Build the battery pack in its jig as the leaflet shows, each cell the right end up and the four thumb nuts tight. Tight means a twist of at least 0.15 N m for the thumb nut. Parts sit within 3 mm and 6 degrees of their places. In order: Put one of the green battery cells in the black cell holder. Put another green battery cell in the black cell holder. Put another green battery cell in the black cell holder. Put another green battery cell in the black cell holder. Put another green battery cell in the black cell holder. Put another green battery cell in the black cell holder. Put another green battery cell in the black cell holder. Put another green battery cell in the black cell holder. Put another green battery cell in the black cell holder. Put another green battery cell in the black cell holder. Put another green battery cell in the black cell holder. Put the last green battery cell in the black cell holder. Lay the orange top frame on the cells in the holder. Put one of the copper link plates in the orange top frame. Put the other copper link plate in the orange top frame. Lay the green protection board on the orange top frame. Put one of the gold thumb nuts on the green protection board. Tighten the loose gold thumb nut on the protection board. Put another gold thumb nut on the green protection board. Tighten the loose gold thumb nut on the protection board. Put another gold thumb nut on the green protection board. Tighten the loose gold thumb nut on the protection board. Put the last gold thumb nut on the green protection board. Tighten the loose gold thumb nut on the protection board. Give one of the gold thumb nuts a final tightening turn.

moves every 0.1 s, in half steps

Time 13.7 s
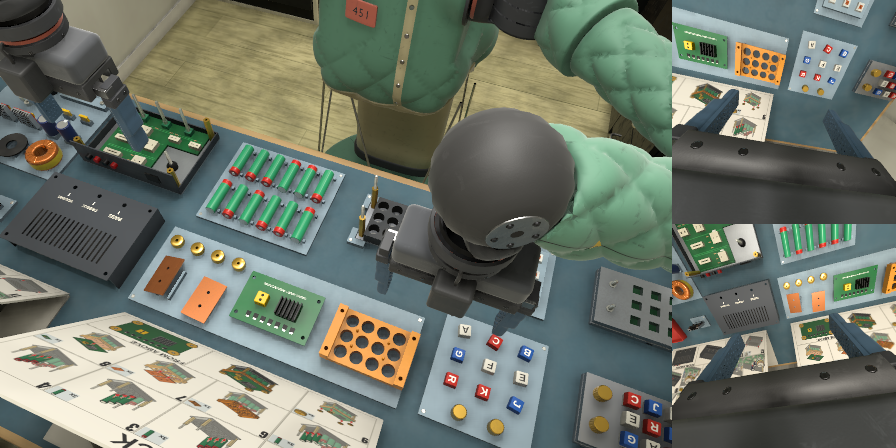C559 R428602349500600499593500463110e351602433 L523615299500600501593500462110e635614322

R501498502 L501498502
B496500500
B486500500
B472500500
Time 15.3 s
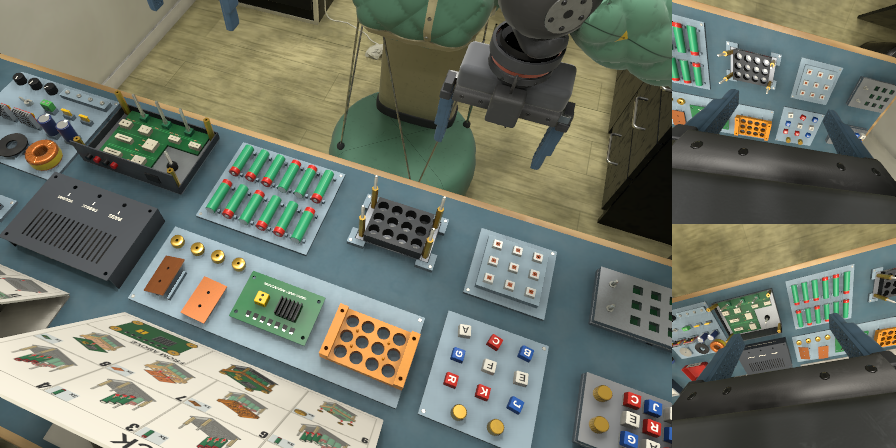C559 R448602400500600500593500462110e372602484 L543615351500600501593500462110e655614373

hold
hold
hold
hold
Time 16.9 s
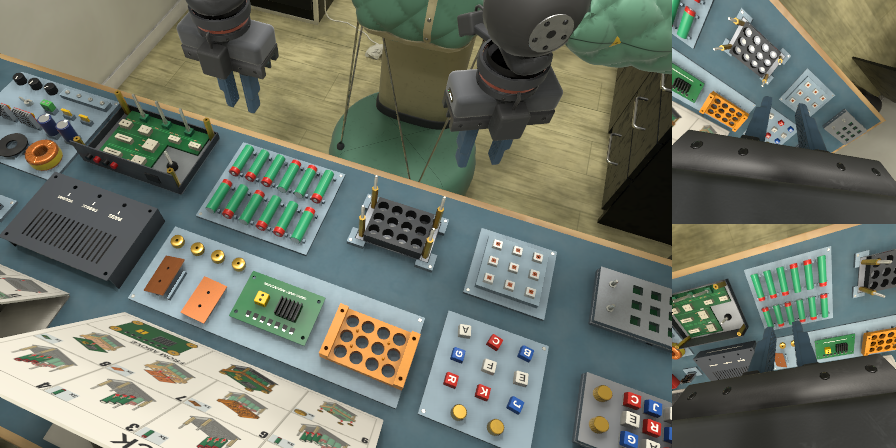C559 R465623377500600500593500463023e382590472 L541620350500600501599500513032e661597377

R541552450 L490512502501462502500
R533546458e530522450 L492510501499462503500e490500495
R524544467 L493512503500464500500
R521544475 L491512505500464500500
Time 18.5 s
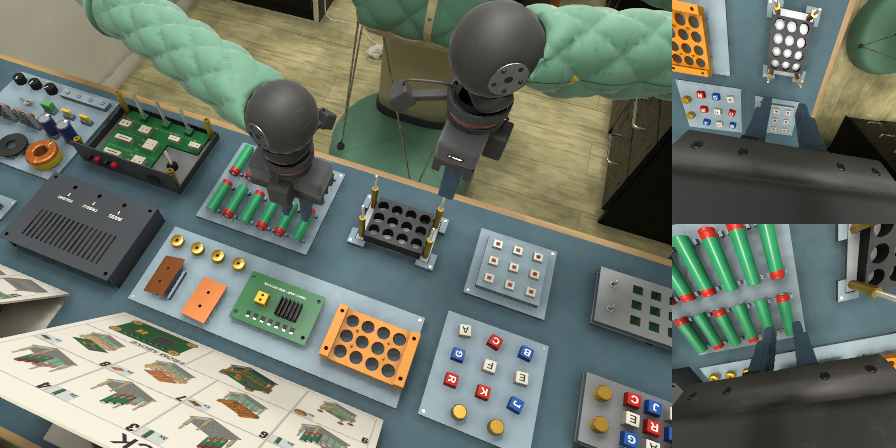C559 R481660356500600499593499463023e395606450 L536631349499600500542500591032e657596376

R502508499
hold
hold
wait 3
R500496504 L500494506499498498500
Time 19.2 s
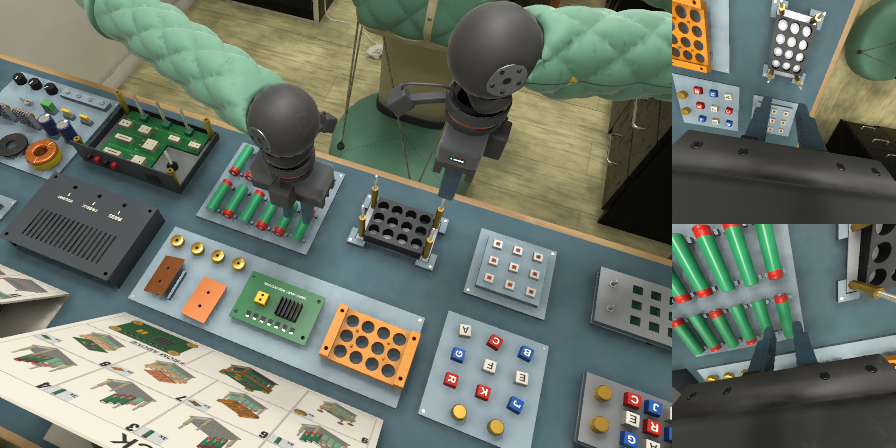C559 R481661356500600499593499463023e396607450 L536631349499600500538500593032e657596376

R500494504 L498494507
R500494504 L498494505498500501500
hold
hold
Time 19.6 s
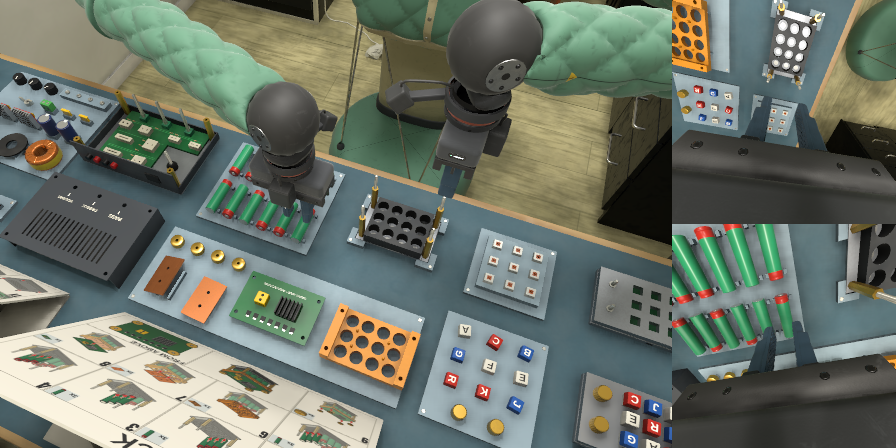C559 R481661356500600499593499463023e395607450 L536630349499600499537501593032e657596376

R500504500
R502512499
R504518499
R503518497
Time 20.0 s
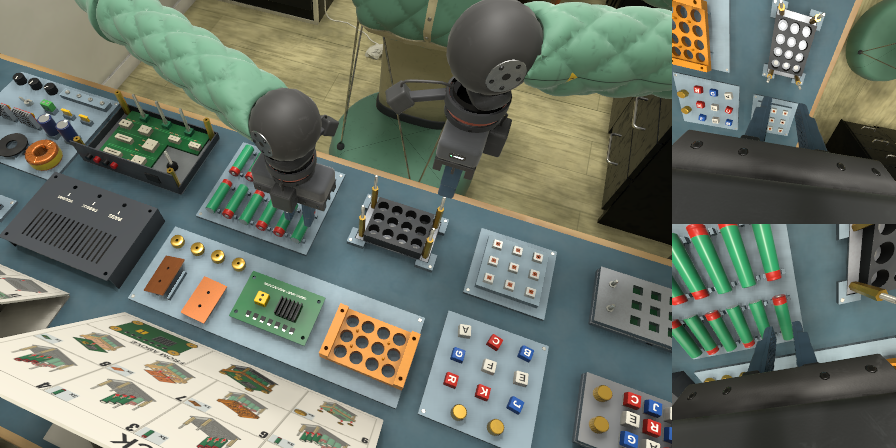C559 R482664356500600499593499463023e396608449 L536630349499600499537501593032e657596376

R499516498
R498516501
R499514503
R500516504
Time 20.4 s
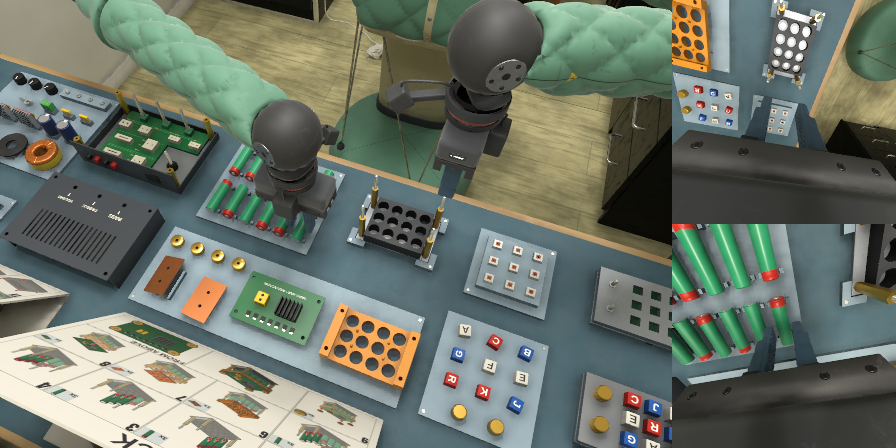C559 R482668355500600499593499463023e396610449 L536630349499600499537501593032e657596376

R501514504
R501512502
R501508502
R499506503
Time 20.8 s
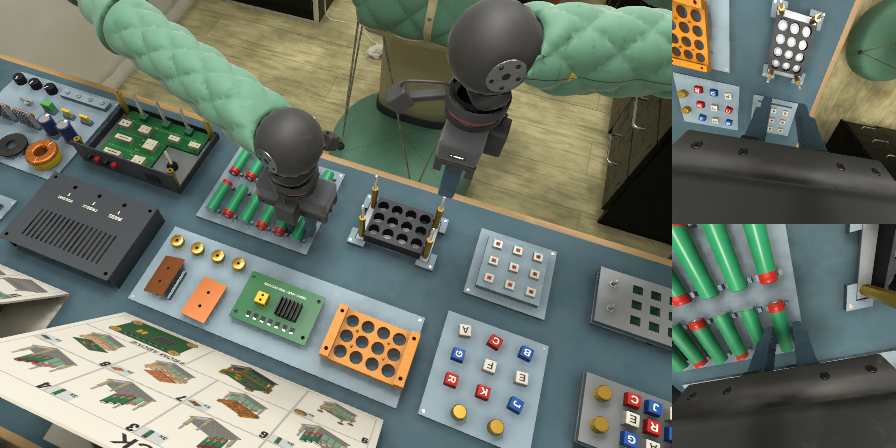C559 R482671355500600499593499463023e396612449 L536630349499600499537501593032e657596376

hold
hold
hold
R499498503500500500477
hold
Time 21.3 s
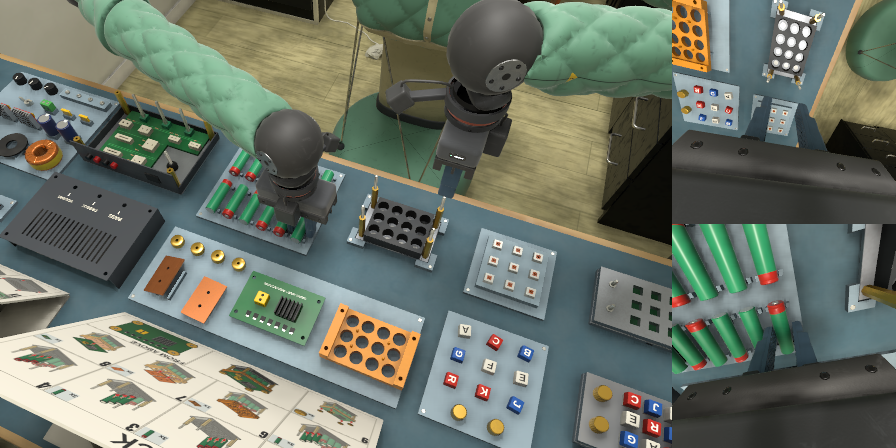C559 R482671355500600499593499463018e396612449 L536630349499600499537501593032e657596376

hold
hold
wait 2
R501484502
R501470502
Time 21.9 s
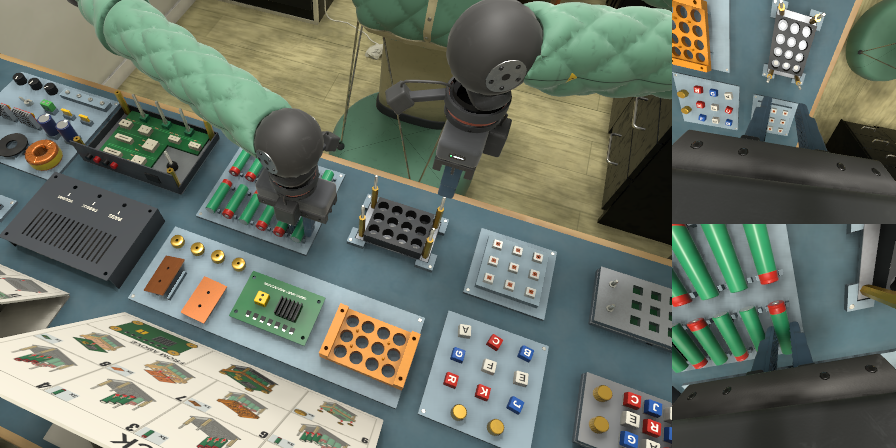C559 R482670355500600499593499463017e396612449 L536631349499600499537501593032e657596376

R501458502e509482495
R501456502
R503458503504506492500
R508460505507512485500
